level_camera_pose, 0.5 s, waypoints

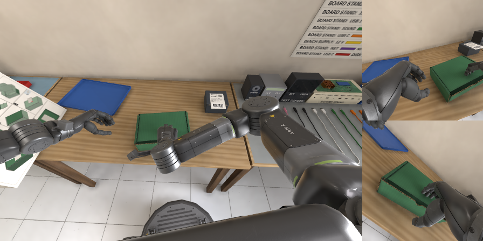R -68 555 310, -2 98 21, -9 -21 97, 74, tips 15 2 124, 21 91 126, 4 91 125, -13 92 122, -28 93 108. L -281 475 329, 51 85 13, 1 15 -99, 26, tips 15 -26 125, 21 -67 125, 4 -67 125, -13 -68 121, -28 -70 109. Base. Head -9 51. Camera 1414, 0 79 61, 100 0 0
R483639328498598521491479597074t500500500i500500500m500500500r500500500l500500500 L430619332551585513501515401026t500500500i500500500m500500500r500500500l500500500 B500500500 E500500

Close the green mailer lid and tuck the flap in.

R483640327498598521491479597073t500501500i500499500m500497500r500499500l500496501 Lt501500500 E501500
